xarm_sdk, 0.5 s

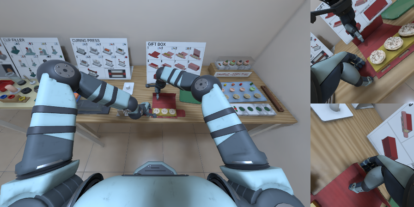R 609 -12 29, -31 4 -95, 95 8 -31, 60, tips 13 3 104, 18 75 106, 3 75 105, -11 76 102. L 479 42 15, 3 -21 -98, -100 4 -4, 39, tips 12 -13 105, 18 -65 105, 4 -65 104, -10 -65 101. Base. Head 0 54. Camera 125 1 606, 58 0 -81, 0 -100 0
right.set_servo_cartesian([608.8, -11.8, 29.3, -162.0, -3.7, 93.8])
right.set_gripper_position(631)
right.move_thumb(12.6, 2.9, 104.4)
right.move_index(17.8, 75.4, 105.5)
right.move_middle(2.9, 75.3, 105.1)
right.move_ring(-10.8, 76.2, 102.1)
left.set_servo_cartesian([479.4, 42.5, 14.9, -177.7, -11.9, -92.9])
left.set_gripper_position(415)
left.move_thumb(12.3, -12.9, 104.5)
left.move_index(17.6, -65.3, 105.1)
left.move_middle(3.7, -64.5, 103.9)
left.move_ring(-10.3, -64.7, 101.4)
base.move(0.0, 0.0, 0.0)
head.move(0.0, 54.4)

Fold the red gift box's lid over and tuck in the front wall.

right.set_servo_cartesian([605.7, -12.6, 27.7, -161.5, -3.8, 93.8])
right.set_gripper_position(629)
right.move_thumb(12.6, 2.7, 104.4)
right.move_index(17.7, 75.4, 105.5)
right.move_middle(2.9, 75.5, 105.1)
right.move_ring(-10.7, 76.4, 102.1)
left.set_servo_cartesian([476.6, 41.9, 6.8, -179.1, -12.1, -92.8])
left.set_gripper_position(435)
left.move_thumb(12.3, -13.3, 104.5)
left.move_index(17.6, -65.7, 105.4)
left.move_middle(2.5, -68.6, 107.0)
left.move_ring(-10.4, -68.7, 102.9)
base.move(0.0, -0.1, 0.0)
